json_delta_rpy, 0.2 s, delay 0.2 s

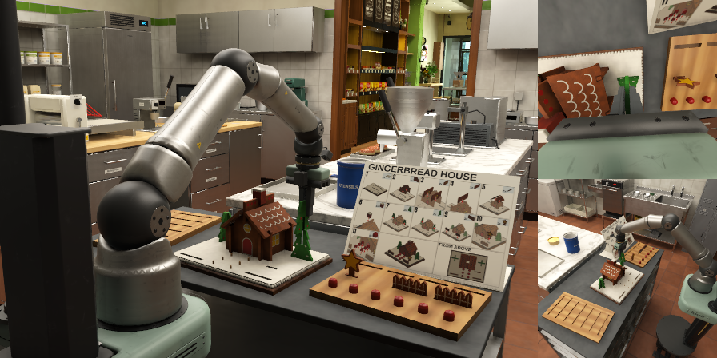R 677 -4 155, 0 0 -100, -11 -99 0, 8. Base. Camera -562 -598 525, 85 49 -20, 50 -87 1

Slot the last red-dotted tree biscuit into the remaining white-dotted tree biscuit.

{"arm": {"position": {"x": -0.3, "y": -0.1, "z": -20.4}, "rotation": {"roll": 0.2, "pitch": 0.1, "yaw": 0.0}}}
